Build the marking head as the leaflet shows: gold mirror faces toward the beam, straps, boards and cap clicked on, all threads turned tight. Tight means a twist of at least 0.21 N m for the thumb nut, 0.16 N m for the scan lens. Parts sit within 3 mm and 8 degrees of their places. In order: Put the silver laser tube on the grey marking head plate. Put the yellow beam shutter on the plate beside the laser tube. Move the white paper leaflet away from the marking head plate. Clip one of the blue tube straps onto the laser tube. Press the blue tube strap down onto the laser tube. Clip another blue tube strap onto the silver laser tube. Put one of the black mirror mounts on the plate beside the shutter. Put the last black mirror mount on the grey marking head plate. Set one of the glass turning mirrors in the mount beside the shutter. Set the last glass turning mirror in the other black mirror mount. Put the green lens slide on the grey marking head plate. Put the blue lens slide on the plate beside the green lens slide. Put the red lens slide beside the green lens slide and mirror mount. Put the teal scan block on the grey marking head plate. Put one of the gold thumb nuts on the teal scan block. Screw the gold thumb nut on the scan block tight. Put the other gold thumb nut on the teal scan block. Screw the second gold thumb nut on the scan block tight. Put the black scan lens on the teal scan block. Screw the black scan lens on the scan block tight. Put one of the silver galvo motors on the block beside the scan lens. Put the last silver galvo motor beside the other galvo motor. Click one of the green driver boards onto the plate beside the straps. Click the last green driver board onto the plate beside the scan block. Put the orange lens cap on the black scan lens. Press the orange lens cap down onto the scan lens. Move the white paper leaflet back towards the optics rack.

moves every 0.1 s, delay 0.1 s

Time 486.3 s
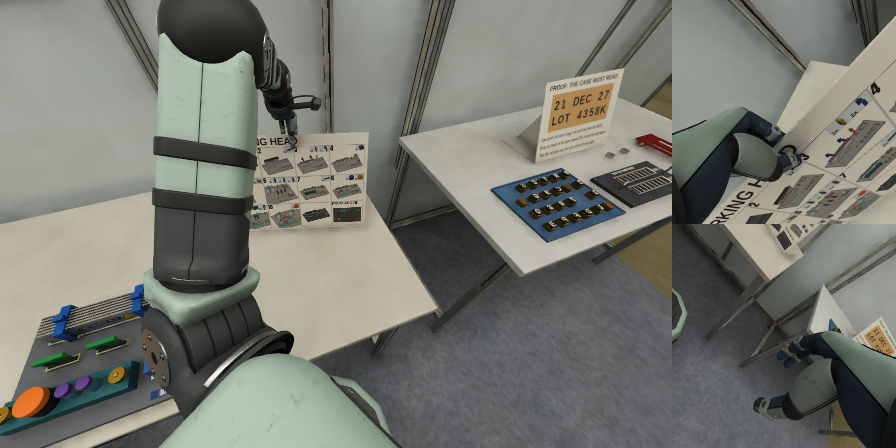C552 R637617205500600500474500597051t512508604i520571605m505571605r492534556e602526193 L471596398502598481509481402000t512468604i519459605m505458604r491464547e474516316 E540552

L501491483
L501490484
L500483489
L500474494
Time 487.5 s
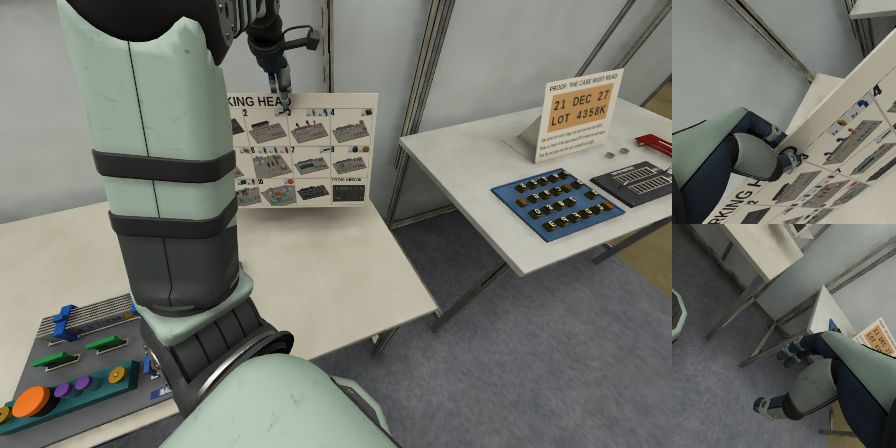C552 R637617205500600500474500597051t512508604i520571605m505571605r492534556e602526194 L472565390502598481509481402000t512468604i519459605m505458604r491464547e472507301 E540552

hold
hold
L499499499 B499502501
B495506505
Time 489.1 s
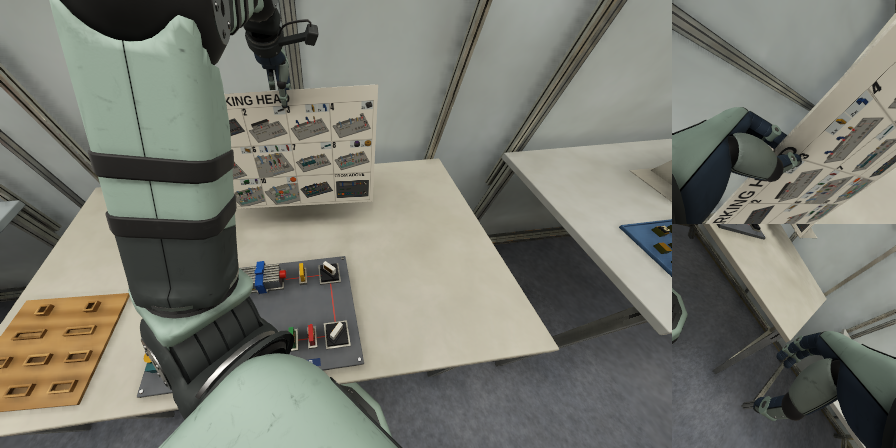C552 R636617205500600500474500597051t512508604i520571605m505571605r492534556e601526193 L472564390502598481509481402000t512468604i519459605m505458604r491464547e471506300 E540552

B453552542
B455551541
Lt505470483m499512493 B457548540
B461544537
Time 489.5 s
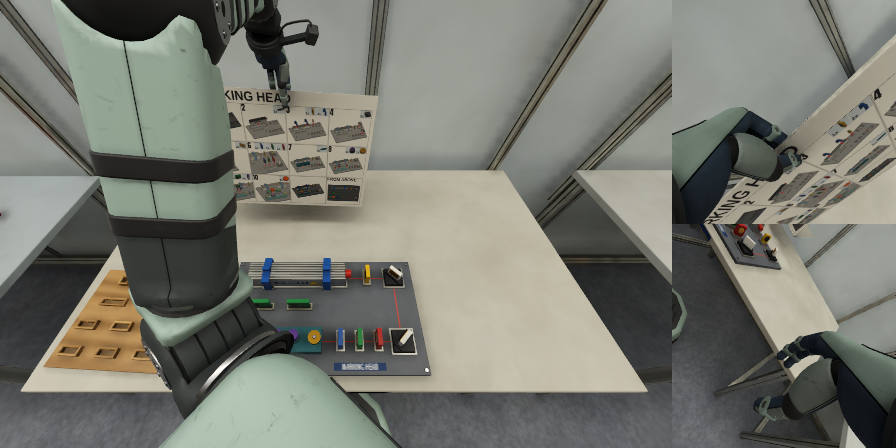C552 R637617205500600500474500597051t512508604i520571605m505571605r492534556e602526193 L472564390502598481509481402000t512468604i519459605m505458603r491464547e472506301 E540552

B464541533
B469536528
B473530524
B479524520
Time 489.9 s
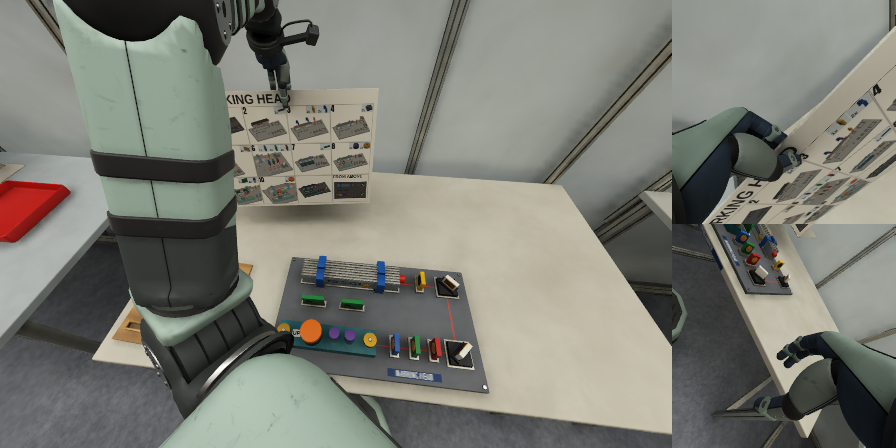C552 R637616205500600500474500597051t512508604i520571605m505571605r492534556e603527193 L472564390502598481509481402000t512468604i519459605m504458604r491464547e472507301 E540552

B485518515
B491511509
B496505504
hold
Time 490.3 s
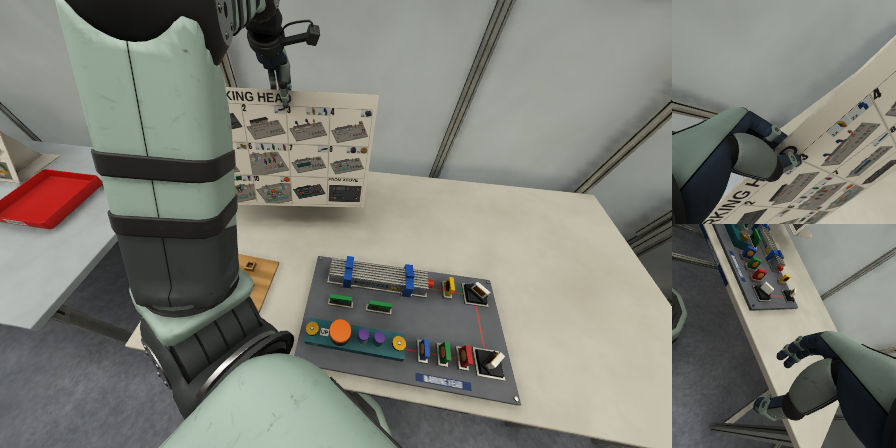C552 R638616205500600500474500597051t512508604i520571605m505571605r492534556e604527193 L472564390502598481509481402000t512468604i519459605m504458604r491464547e473507301 E540552

hold
hold
hold
hold
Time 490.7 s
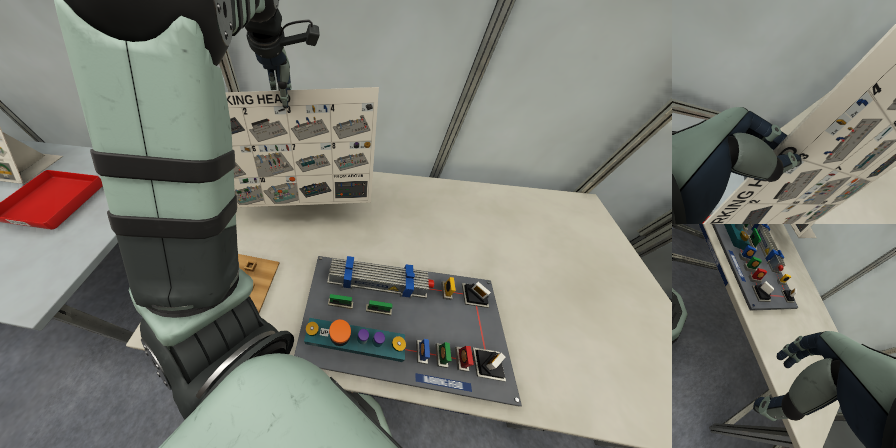C552 R637617205500600500474500597051t512508604i520571605m505571605r492534556e601527193 L472564390501598481509481402000t512468604i519459605m504458604r491464547e471507301 E540552

hold
hold
hold
hold
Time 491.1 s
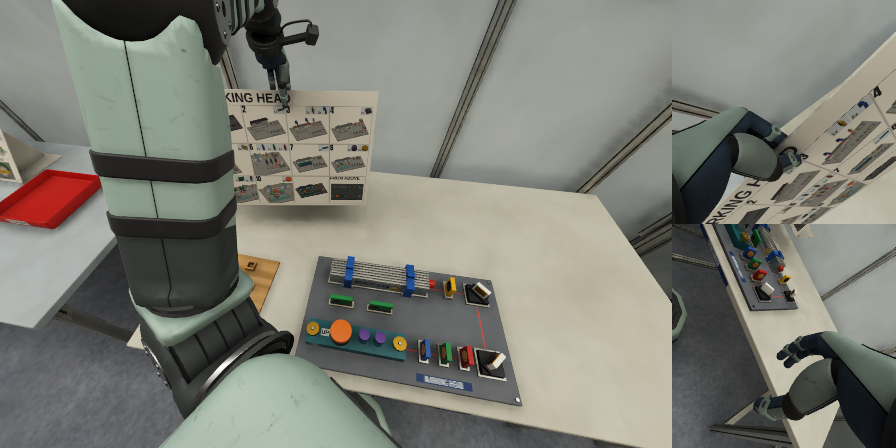C552 R637617205500600500474500597051t512508604i520571605m505571605r492534556e602526193 L472564390502598481509481402000t512468604i519459605m504458604r491464547e472507301 E540552

hold
L486498498500506500500
L473499498500513500500
L466506499500516500500
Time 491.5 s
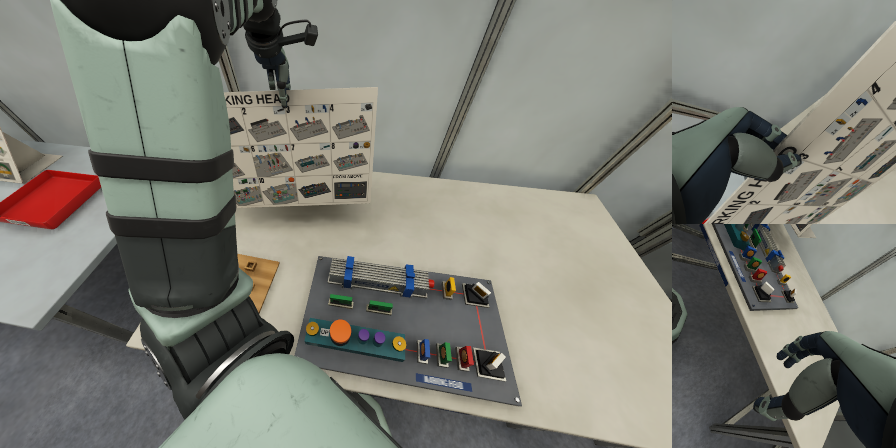C552 R637617205500600500474500597051t512508604i520571605m505571605r492534556e602526193 L470564390501598481506481402000t512468604i519459605m504458604r491464547e470506301 E540552

L466515499500516500500
L477527499500510500500
L489538500500504500500
L498544500
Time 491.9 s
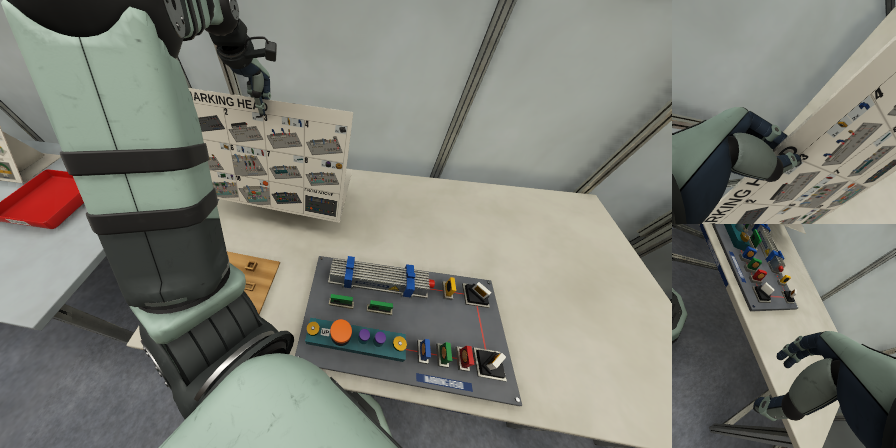C552 R637617205500600500474500597051t512508604i520571605m505571605r492534556e603527193 L458570390497598481486481403000t512468604i519459605m504458604r491464547e462507304 E540552

L500542500500501500500
L500534499
L499524500
L499515503
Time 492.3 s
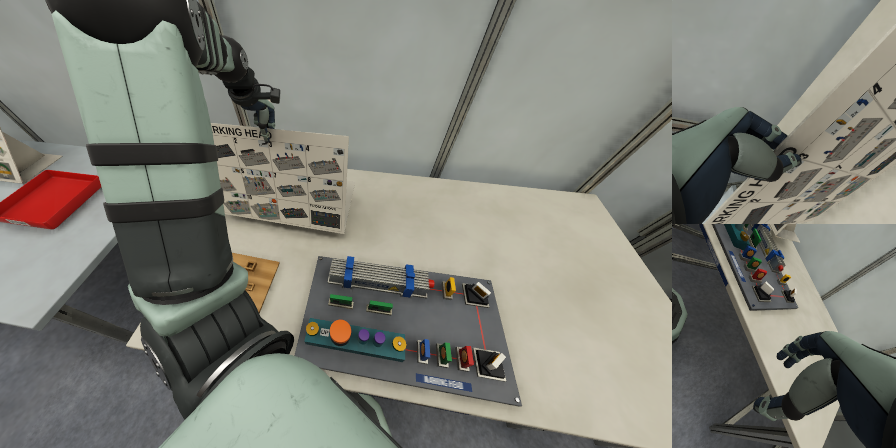C552 R637617205500600500474500597051t512508604i520571605m505571605r492534556e602527193 L457588390496598481484480403000t512468604i519459605m504457604r491464547e462511309 E540552

L500511506
L501507510
L502505512
L502504513
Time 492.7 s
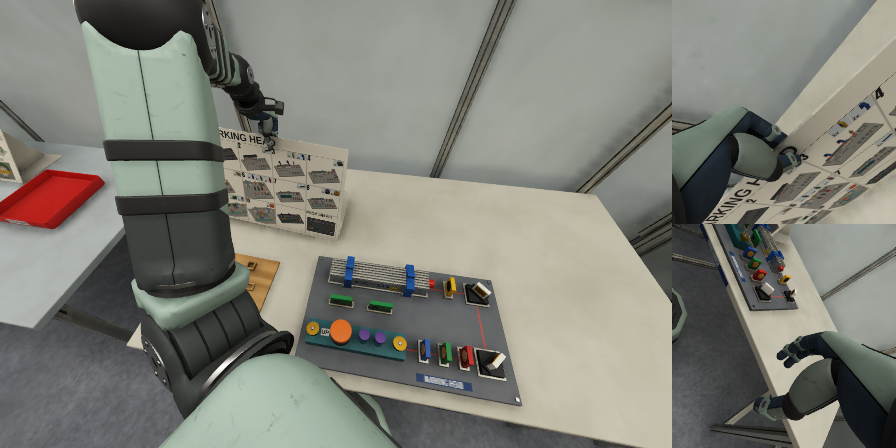C552 R637617205500600500474500597051t512508604i520571605m505571605r492534556e602527193 L458594393497598481484481403000t512468604i519459605m504457604r491464547e463514314 E540552

L503504513
L503504514
L502505514
L502506514
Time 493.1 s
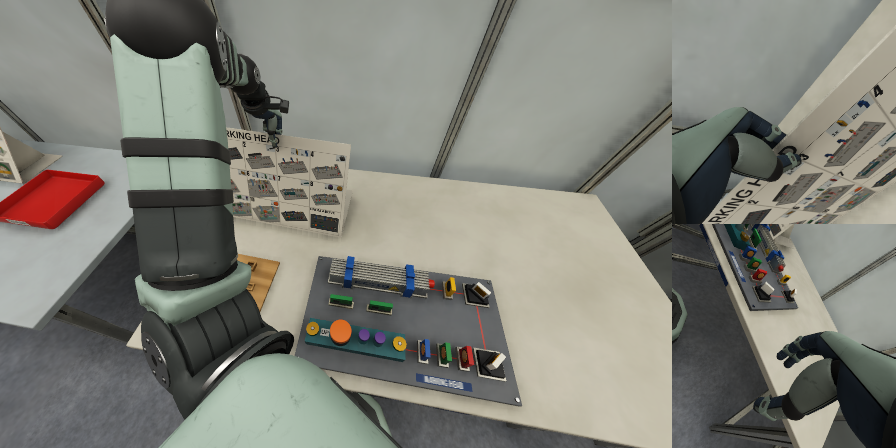C552 R637617205500600500474500597051t512508604i520571605m505571605r492534556e602526193 L459596399497598481484481403000t512468604i519459605m504457604r491464547e462518318 E540552

L501506513
L500506513t506471484i495518490
L500505513
L501506513
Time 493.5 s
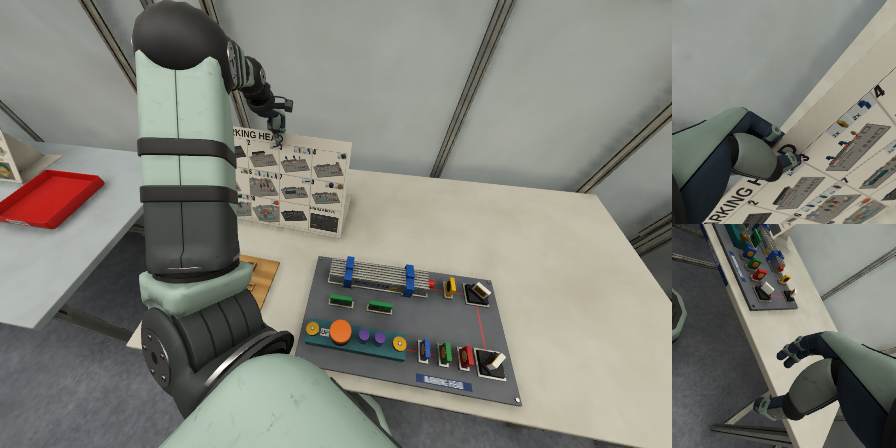C552 R637617205500600500474500597051t512508604i520571605m505571605r492534556e602526193 L460599405496598481484480403000t512468604i519459605m504457604r491464547e462523323 E540552

L501506512
L500503507
L500500502
hold
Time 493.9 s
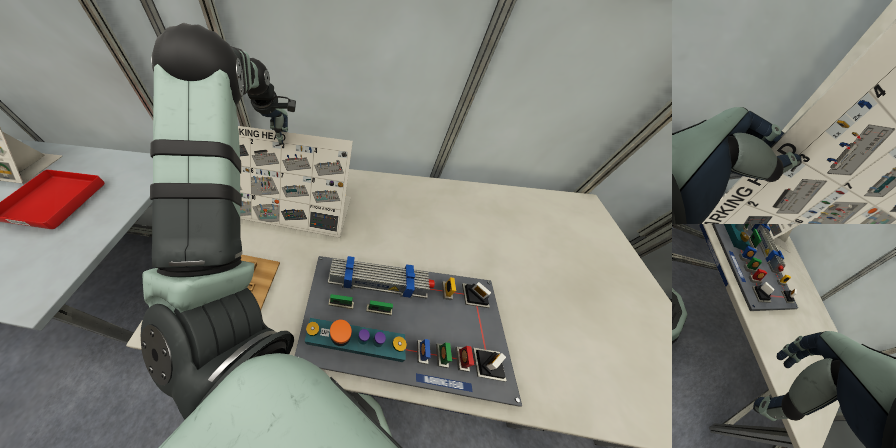C552 R637617205500600500474500597051t512508604i520571605m505571605r492534556e602526193 L460601410496598480484480403000t512468604i519459605m504457604r491464547e461527327 E540552

hold
L499500499501500499500
Lt504478490i496514493m500510494
Lt501492497i499505498m500503498
L500499499t500501500i500499500m501500500
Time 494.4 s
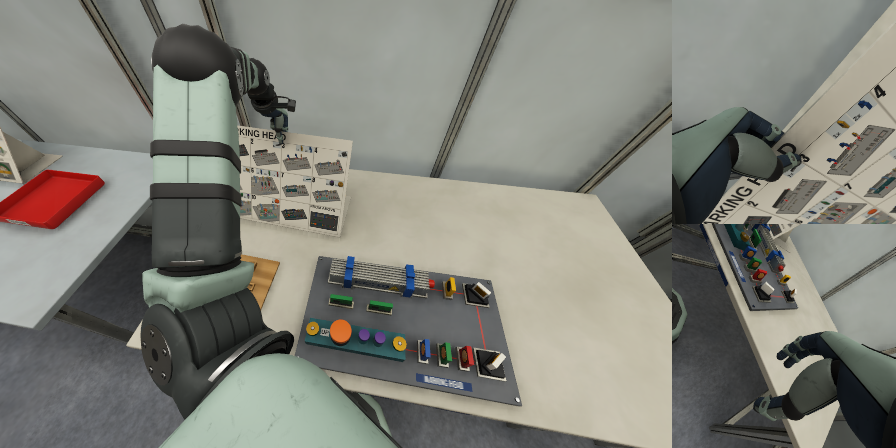C552 R637617205500600500474500597051t512508604i520571605m505571605r492534556e602527193 L461601411497598481484481403000t512468604i520458605m504457604r491464547e461527327 E540552

L500499500m501499500
L500498501m500499500
L500491504t501500500i500499500
L501483508t501502500i500497500m500497500
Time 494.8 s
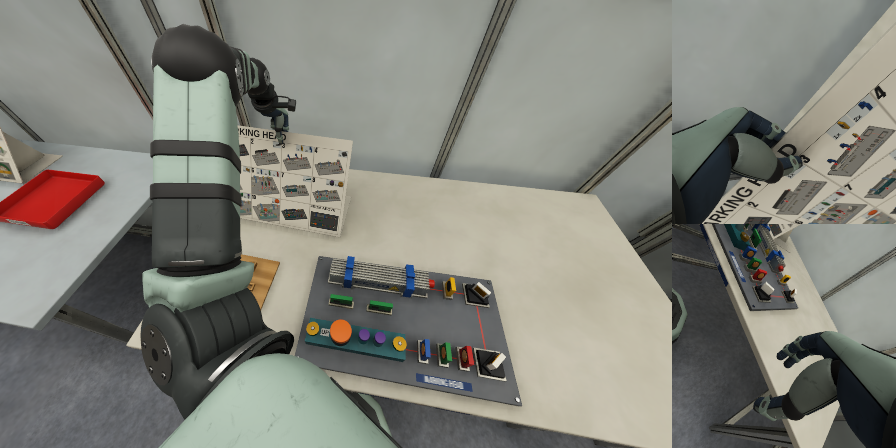C552 R637617205500600500474500597051t512508604i520571605m505571605r492534556e602526193 L461601411497598481484481403002t511470604i520457605m504455605r491464547e461527328 E540552

L501477512t501506500i499491500m501492500r500501502
L501475511t500510500i500486500m501489500r500502505
L500476503t500511500i500486500m501488500r500502505
L498480491t500511501i500488500m501489501r500501505
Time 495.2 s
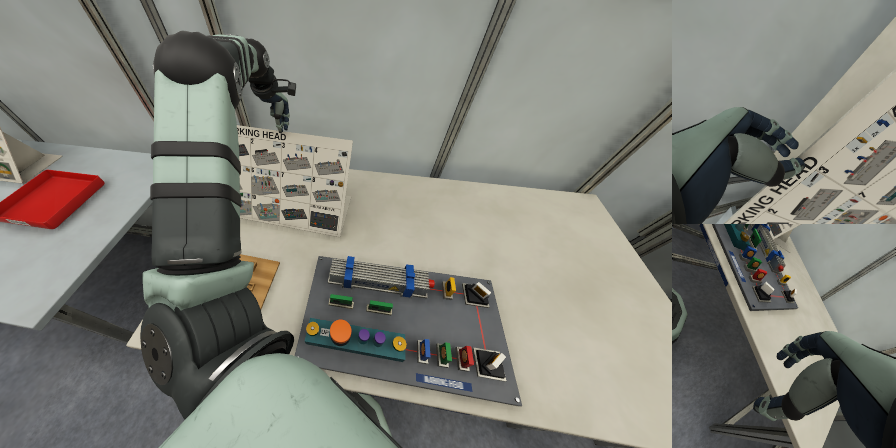C552 R637617205500600500474500597051t512508604i520571605m505571605r492534556e602526193 L462593415497598481484481403015t512476604i519449605m505448605r491465549e460529329 E540552

L495486478t500511501i500489500m500489501r500500504
L493491467t500511500i500489500m500489500
L493494459t500507500
L494495457t500503500r500500501
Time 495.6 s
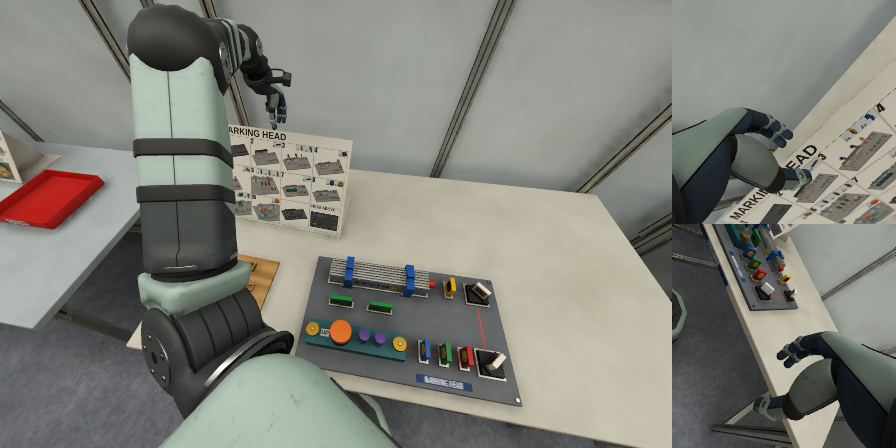C552 R637617205500600500474500597051t512508604i520571605m505571605r492534556e602526193 L460587408497598481484481403043t512489605i520433606m505434606r491466555e460521322 E540552

L495495465
L496496476m500499500
L497499488
hold
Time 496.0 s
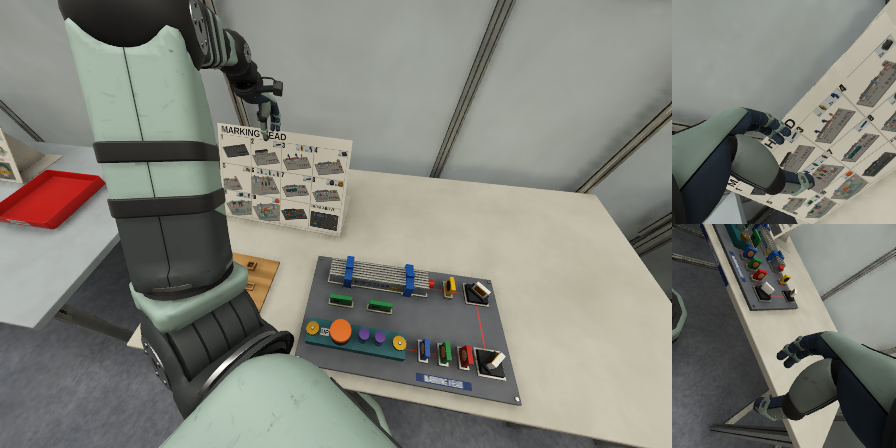C551 R637617205500600500474500597051t512508604i520571605m505571605r492534556e602527194 L458585394497598482484482403050t512492605i520429605m505430605r491466555e462511311 E540552

hold
hold
hold
hold
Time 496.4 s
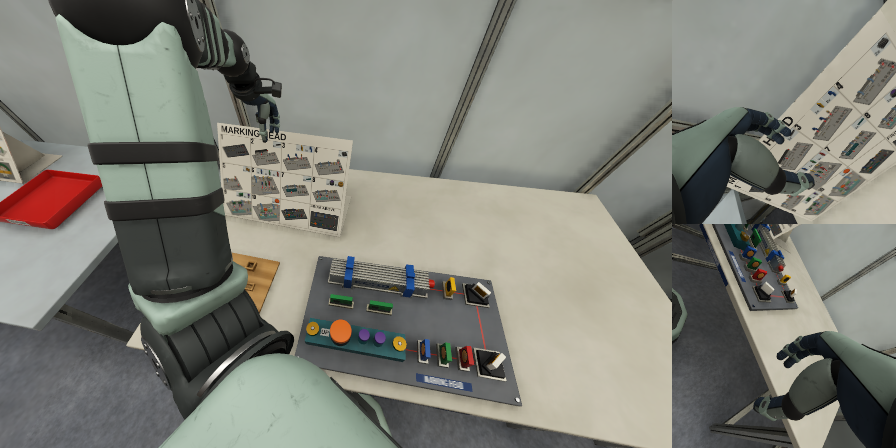C552 R637617205500600500474500597051t512508604i520571605m505571605r492534556e602527193 L458585393497598481484481403050t512492605i520429605m505429605r491466555e462511310 E540552

hold
hold
hold
hold
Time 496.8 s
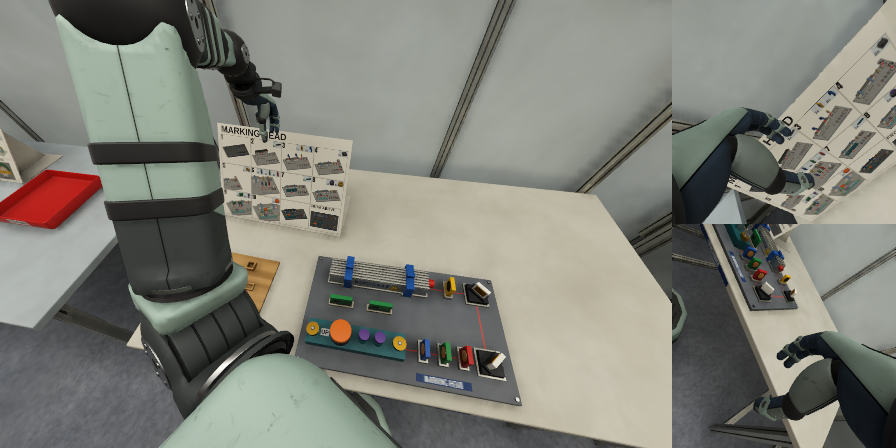C552 R637617205500600500474500597051t512508604i520571605m505571605r492534556e602527194 L458585393497598481484481403050t512492605i520429605m505429605r491466555e462511310 E540552

hold
hold
hold
hold
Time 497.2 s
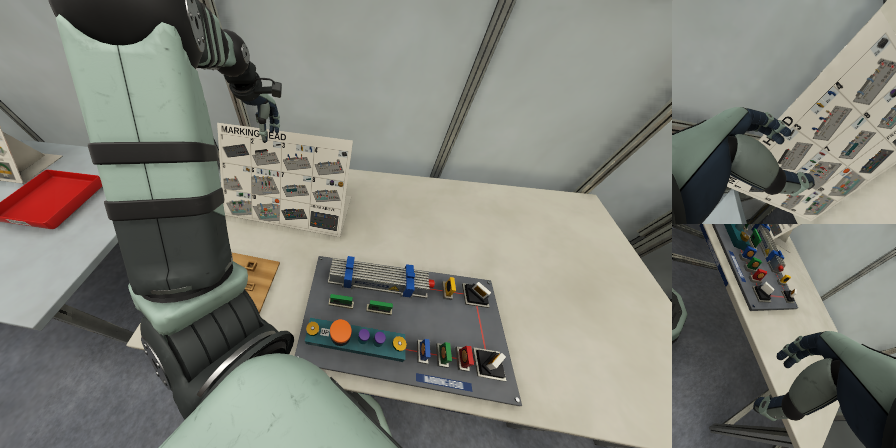C552 R637617205500600500474500597051t512508604i520571605m505571605r492534556e602527194 L458585393497598481484481403050t512492605i520429605m505429605r491466555e462511310 E540552

done
